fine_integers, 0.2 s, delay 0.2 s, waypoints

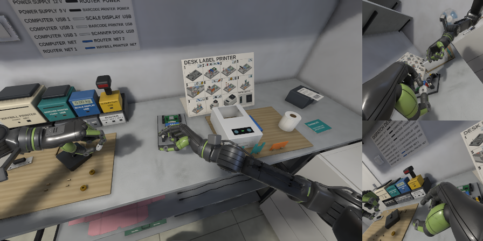R 418 66 987, -6 94 -32, 98 12 17, 22, tips 15 21 124, 15 73 126, 6 44 74, -10 41 66, -21 39 60. L 385 255 998, 22 -47 -85, -37 77 -52, 8, tips 18 -30 107, 18 -61 108, 6 -45 65, -10 -42 58, -22 -41 53. Base. Head 0 44. Camera 103 2 1379, 72 0 -69, 0 -100 0
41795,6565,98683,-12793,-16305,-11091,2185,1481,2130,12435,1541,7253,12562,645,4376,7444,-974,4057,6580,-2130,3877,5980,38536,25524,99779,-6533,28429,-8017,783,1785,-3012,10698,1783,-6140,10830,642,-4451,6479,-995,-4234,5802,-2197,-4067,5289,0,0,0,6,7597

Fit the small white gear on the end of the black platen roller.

41793,6553,98666,-12798,-16316,-11076,2156,1492,2109,12437,1536,7261,12559,642,4369,7446,-979,4056,6593,-2090,3877,6009,40519,16772,98673,-5001,27953,-10374,0,1766,-3245,10499,1915,-5655,10632,640,-4447,6462,-997,-4283,5652,-2175,-4113,5213,2,2,0,34,7595
